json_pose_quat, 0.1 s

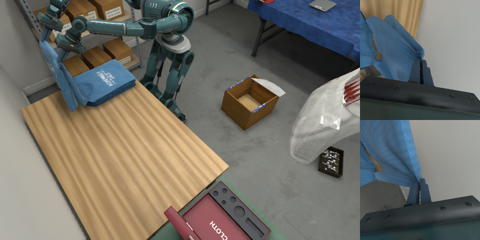R 722 -118 1171, 69 -1 -72, 72 -3 69, 5. L 731 96 1167, 68 -19 -71, 72 -1 70, 4. Base. Camera 900 1156 1871, -40 -45 -80, -74 67 0
{"right": {"position": [0.722, -0.118, 1.171], "rotation": [0.263, 0.666, 0.645, 0.266], "gripper": 0.005}, "left": {"position": [0.731, 0.096, 1.167], "rotation": [0.327, 0.681, 0.624, 0.201], "gripper": 0.004}, "base": [0.000, 0.000, 0.000]}

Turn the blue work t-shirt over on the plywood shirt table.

{"right": {"position": [0.722, -0.118, 1.172], "rotation": [0.264, 0.666, 0.645, 0.267], "gripper": 0.000}, "left": {"position": [0.731, 0.096, 1.168], "rotation": [0.328, 0.681, 0.624, 0.201], "gripper": 0.000}}
